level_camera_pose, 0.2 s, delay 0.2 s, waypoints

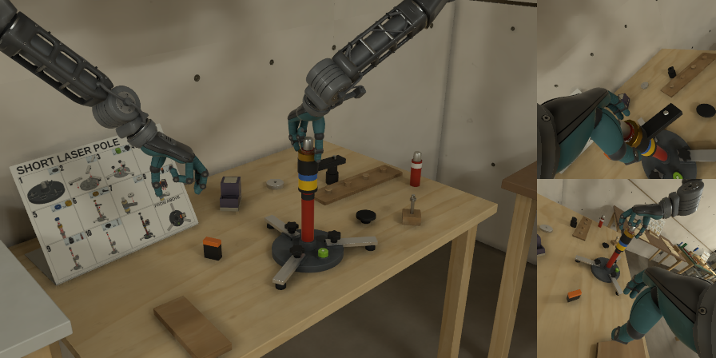R -206 541 1116, 0 100 0, 98 0 19, 66, tips 15 6 124, 24 87 125, 7 87 125, -10 41 66. L 82 523 1272, 0 100 0, 46 0 -89, 65, tips 15 -6 124, 24 -85 125, 7 -86 125, -10 -41 61. Base. Camera 805, -1 42 91, 100 2 0
R448635529500600500598500519066t500500500i500500500m500500500r500500500 L521631568500600500546500411065t500500500i500500500m500500500r500500500 B500500500

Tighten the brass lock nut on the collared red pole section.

R448635529500600500598500519068i500501500m500501500 L521631568500600500550500413066t500499500i500499500m500499500r500501505
